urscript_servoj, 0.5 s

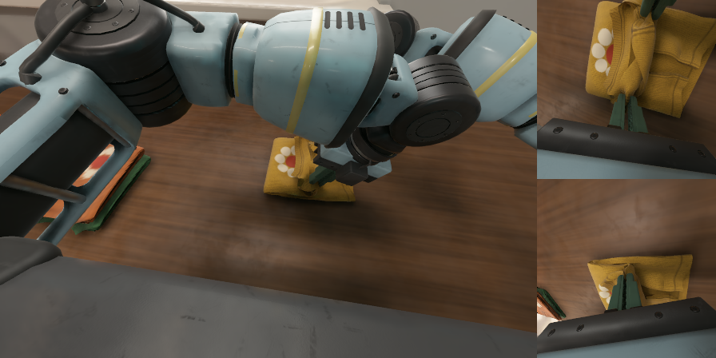R joints 127 26 -85 82 105 -82 55, 585 -67 800, -9 34 -94, 0 -94 -34, 3. L joints 139 -9 -96 84 97 -103 90, 453 -65 801, 9 34 -94, 0 -94 -34, 7. Torso joints 230. Base. Head 8 57. Camera 237 10 1115, 54 8 -84, 14 -99 0
servoj([2.2247, 0.4605, -1.4818, 1.4337, 1.8272, -1.4230, 0.9531]) # right
rq_move(249) # right
servoj([2.4207, -0.1529, -1.6816, 1.4699, 1.6928, -1.7988, 1.5747]) # left
rq_move(238) # left
set_torso([0.230])
set_base([0.000, 0.000, 0.0000])
set_head([0.1379, 0.9932])

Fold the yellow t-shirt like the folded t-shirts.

servoj([2.2172, 0.4730, -1.4834, 1.4375, 1.8247, -1.4188, 0.9427]) # right
rq_move(255) # right
servoj([2.3124, -0.1749, -1.5880, 1.4349, 1.5798, -1.9041, 1.5757]) # left
rq_move(239) # left
set_head([0.1354, 0.9930])
